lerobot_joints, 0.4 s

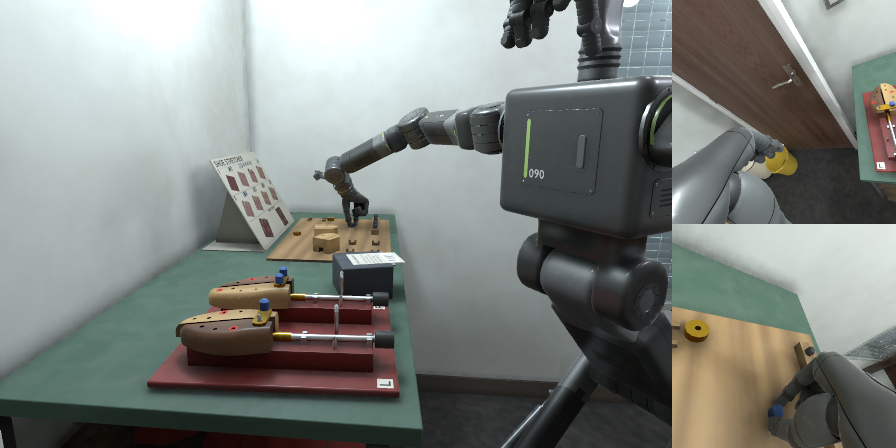R joints 76 95 -109 56 78 -80 122, 93 -816 25, -1 0 -100, -91 -41 1, 3, tips 15 34 126, 16 61 127, 6 44 74, -10 40 66, -21 39 60. L joints 135 56 -80 117 98 -104 67, 356 223 445, 0 0 -100, -100 -10 0, 96, tips 15 12 123, 21 -106 124, 4 -106 125, -13 -107 122, -28 -104 102. Torso joints 297. Base. Camera 736 569 361, -38 -90 -22, -92 39 0
{"right_j1.pos": 75.6, "right_j2.pos": 95.5, "right_j3.pos": -108.9, "right_j4.pos": 56.0, "right_j5.pos": 77.5, "right_j6.pos": -79.5, "right_j7.pos": 122.1, "right_grip.pos": 3, "right_thumb_x.pos": 15.2, "right_thumb_y.pos": 34.0, "right_thumb_z.pos": 125.6, "right_index_x.pos": 15.9, "right_index_y.pos": 60.5, "right_index_z.pos": 126.5, "right_middle_x.pos": 6.4, "right_middle_y.pos": 44.0, "right_middle_z.pos": 74.3, "right_ring_x.pos": -9.6, "right_ring_y.pos": 40.3, "right_ring_z.pos": 66.0, "right_little_x.pos": -21.3, "right_little_y.pos": 39.3, "right_little_z.pos": 59.5, "left_j1.pos": 134.8, "left_j2.pos": 55.7, "left_j3.pos": -80.1, "left_j4.pos": 116.7, "left_j5.pos": 98.2, "left_j6.pos": -104.5, "left_j7.pos": 66.6, "left_grip.pos": 100, "left_thumb_x.pos": 15.1, "left_thumb_y.pos": 12.0, "left_thumb_z.pos": 123.1, "left_index_x.pos": 21.1, "left_index_y.pos": -105.7, "left_index_z.pos": 124.2, "left_middle_x.pos": 4.0, "left_middle_y.pos": -106.2, "left_middle_z.pos": 125.3, "left_ring_x.pos": -12.5, "left_ring_y.pos": -106.9, "left_ring_z.pos": 121.5, "left_little_x.pos": -28.1, "left_little_y.pos": -104.4, "left_little_z.pos": 102.2, "t1.pos": 297.3, "forward.pos": 0.0, "left.pos": 0.0, "turn_left.pos": 0.0}

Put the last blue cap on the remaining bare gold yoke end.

{"right_j1.pos": 76.0, "right_j2.pos": 96.0, "right_j3.pos": -107.8, "right_j4.pos": 56.7, "right_j5.pos": 76.5, "right_j6.pos": -80.7, "right_j7.pos": 122.0, "right_grip.pos": 0, "right_thumb_x.pos": 15.2, "right_thumb_y.pos": 43.0, "right_thumb_z.pos": 122.7, "right_index_x.pos": 16.6, "right_index_y.pos": 51.5, "right_index_z.pos": 123.6, "right_middle_x.pos": 6.5, "right_middle_y.pos": 44.1, "right_middle_z.pos": 70.3, "right_ring_x.pos": -9.6, "right_ring_y.pos": 40.4, "right_ring_z.pos": 61.9, "right_little_x.pos": -20.4, "right_little_y.pos": 39.3, "right_little_z.pos": 55.9, "left_j1.pos": 134.8, "left_j2.pos": 55.7, "left_j3.pos": -80.1, "left_j4.pos": 116.7, "left_j5.pos": 98.2, "left_j6.pos": -104.5, "left_j7.pos": 66.6, "left_grip.pos": 100, "left_thumb_x.pos": 15.0, "left_thumb_y.pos": 12.0, "left_thumb_z.pos": 123.1, "left_index_x.pos": 21.1, "left_index_y.pos": -105.6, "left_index_z.pos": 124.2, "left_middle_x.pos": 4.0, "left_middle_y.pos": -106.2, "left_middle_z.pos": 125.3, "left_ring_x.pos": -12.6, "left_ring_y.pos": -106.9, "left_ring_z.pos": 121.5, "left_little_x.pos": -28.1, "left_little_y.pos": -104.4, "left_little_z.pos": 102.2, "t1.pos": 297.3, "forward.pos": 0.0, "left.pos": -0.1, "turn_left.pos": 0.0}
